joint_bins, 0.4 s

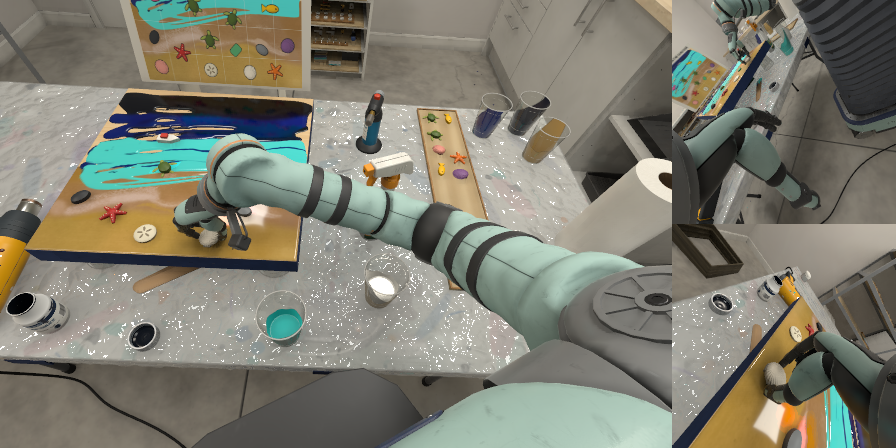R joints 48 21 -42 101 67 -89 26, 471 24 127, 9 -5 -99, 48 88 0, 18, tips 13 17 104, 13 60 106, 6 36 57. L joints -21 68 21 91 139 -99 -53, 271 518 101, -7 -3 -100, -41 91 0, 81, tips 13 16 100, 18 -95 101, 3 -95 102. Torso joints 256. Base. Head -25 50. Camera 118 -30 611, 49 -27 -83, -42 -91 5

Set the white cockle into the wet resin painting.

127 129 128 127 128 130 126 12 128 128 128 128 128 128 128 128 128 128 128 128 128 128 128 128 255 128 128 128 128 128 128 128 128 128 128 128 128 128 128 128
